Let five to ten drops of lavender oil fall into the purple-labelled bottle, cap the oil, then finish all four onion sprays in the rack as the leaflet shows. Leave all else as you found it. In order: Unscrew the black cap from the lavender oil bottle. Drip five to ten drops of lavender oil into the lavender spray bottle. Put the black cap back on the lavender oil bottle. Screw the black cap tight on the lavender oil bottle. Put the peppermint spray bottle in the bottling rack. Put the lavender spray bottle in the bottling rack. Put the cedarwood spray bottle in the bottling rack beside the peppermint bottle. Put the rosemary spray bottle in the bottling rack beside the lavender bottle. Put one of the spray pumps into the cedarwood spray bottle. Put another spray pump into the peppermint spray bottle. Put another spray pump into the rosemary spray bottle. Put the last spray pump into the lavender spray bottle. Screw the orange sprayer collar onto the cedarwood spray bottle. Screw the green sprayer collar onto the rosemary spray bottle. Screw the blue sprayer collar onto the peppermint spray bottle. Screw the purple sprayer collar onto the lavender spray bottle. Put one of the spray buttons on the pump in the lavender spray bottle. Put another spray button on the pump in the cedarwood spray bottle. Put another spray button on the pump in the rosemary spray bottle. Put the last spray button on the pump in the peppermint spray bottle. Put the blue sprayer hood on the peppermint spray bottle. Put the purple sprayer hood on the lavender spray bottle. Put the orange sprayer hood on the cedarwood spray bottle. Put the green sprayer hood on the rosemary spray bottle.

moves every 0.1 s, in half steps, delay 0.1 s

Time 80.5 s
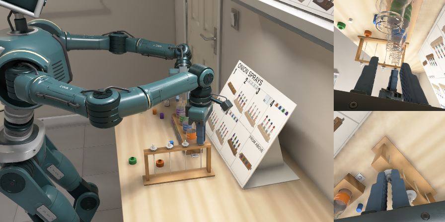C526 R522656501502600499468500405009e457605465 L511650574497557418600499496034e444613647

R500480500
R500458500
R502428501
R502406501
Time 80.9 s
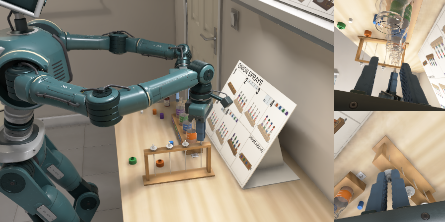C526 R522651501502600500468500405009e457603465 L511650574497557418600499496034e444613647

R502390501
R502392504e506446518
R497410523
R494432546e511454532
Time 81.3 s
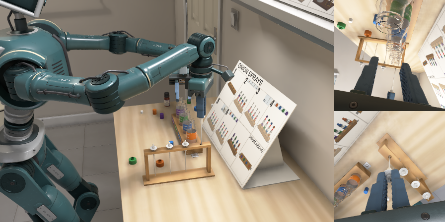C526 R522630502502600500468500405009e458594467 L511650574497557418600499496034e444613647

R490462577e514466540
R487482597e518480545
R485494608e523490557
R487496610e521494560
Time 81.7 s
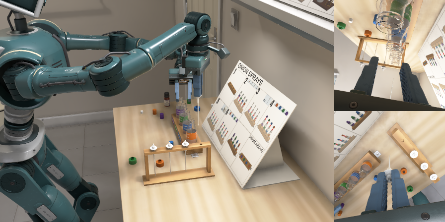C526 R520620516502600499468500405009e461587475 L511650574497557418600499496034e444613647

R487508602e519498559
R487520587
R492534552
R497536523
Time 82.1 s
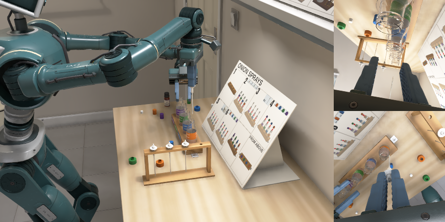C526 R517622537502600499468500405009e466586487 L511650574497557418600498496034e444613647

R499526507
hold
R500500500
hold
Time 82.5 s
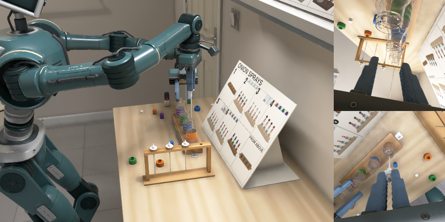C526 R516627540502600499468500405009e466589489 L511650574497557418600499496034e444613647

hold
hold
R499518502
R496540502
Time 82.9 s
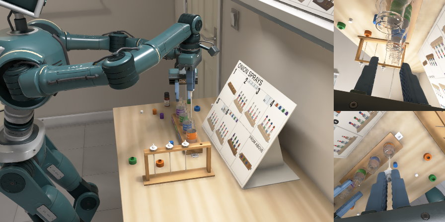C526 R516627540502600499468500405009e466589488 L511650574497557418600499496034e444613647

R497564500
R500576497
R501584498
R503580502
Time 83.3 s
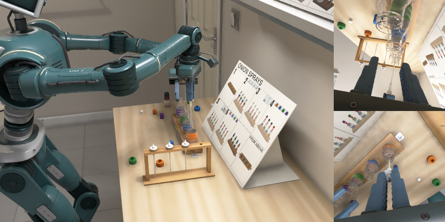C526 R516639540502600499468500405009e466594487 L511650574497557418600499496034e444613647

R502560504
R499542502
R500530500
R500526500
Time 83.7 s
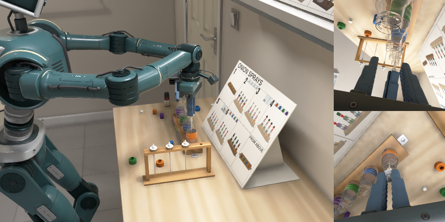C526 R516652540502600499468500405009e467600486 L511650574497557418600499496034e444613647

R500514500
hold
R500500500
R500500500
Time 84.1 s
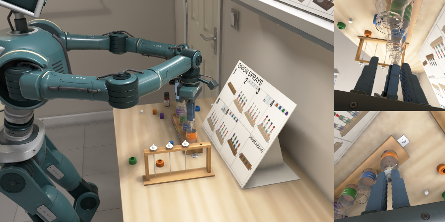C526 R516655540502600499468500405009e467602486 L511650574497557418600499496034e444613647

R500500500500500500514
R500500500500500500513
R500498500
hold
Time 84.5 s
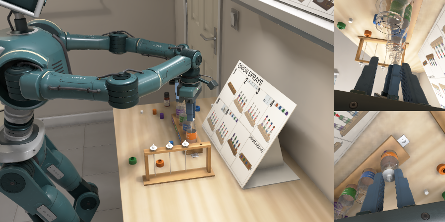C526 R516655540502600499468500405021e467602486 L511650574497557418600499496034e444613647

R500496500
R497480500
R497460495500500500505
R494448472
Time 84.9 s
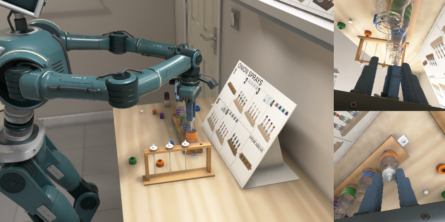C526 R516654540502600499468500405022e466601486 L511650574497557418600499496034e444613647

R491448441
R487458413
R484472398
R483480389
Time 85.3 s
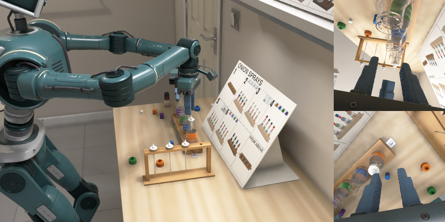C526 R514643530502600500468500405027e463597477 L511650574497557418600499496034e444613647

R482482388
R483490397
R483502412
R488520442
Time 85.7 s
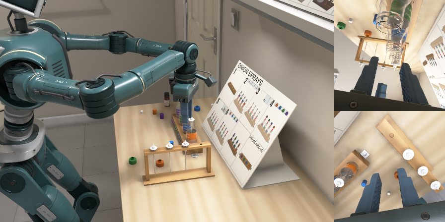C526 R511640507502600500468500405027e454597461 L511650574497557418600499496034e444613647

R494532472
R499524492
R500510497500502500500
hold
